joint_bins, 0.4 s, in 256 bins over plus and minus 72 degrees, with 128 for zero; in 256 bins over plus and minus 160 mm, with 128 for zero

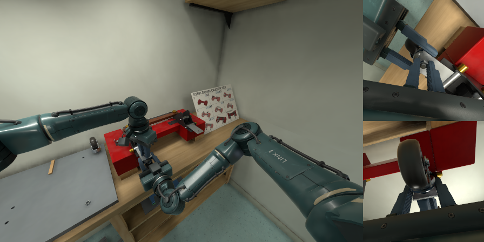R joints 80 17 -124 111 -28 -84 -61, 498 24 126, 94 35 0, -35 94 0, 43. L joints 95 14 -95 80 95 -87 -160, 500 24 150, 0 0 -100, 71 70 0, 14. Torso joints 431. Base. Head -15 31. Camera 116 -24 522, 83 -23 -52, -27 -96 0

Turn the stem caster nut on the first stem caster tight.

128 128 128 128 128 128 128 130 128 128 128 128 128 128 128 66 128 128 128 128 128 128
